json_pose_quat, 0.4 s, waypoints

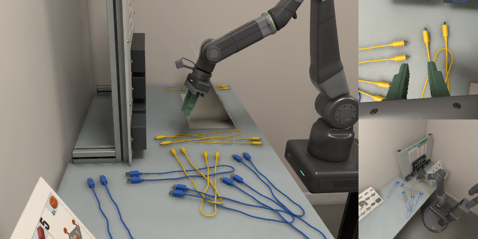R 578 -64 141, 36 7 -93, 18 -98 0, 26. Base. Camera 713 1087 613, -9 -91 -40, -100 9 2
{"arm": {"position": [0.578, -0.064, 0.141], "rotation": [0.019, -0.978, -0.091, -0.188], "gripper": 0.026}, "base": [0.000, 0.000, 0.000]}

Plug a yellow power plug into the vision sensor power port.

{"arm": {"position": [0.653, -0.123, 0.067], "rotation": [0.023, -0.969, -0.103, -0.222]}}
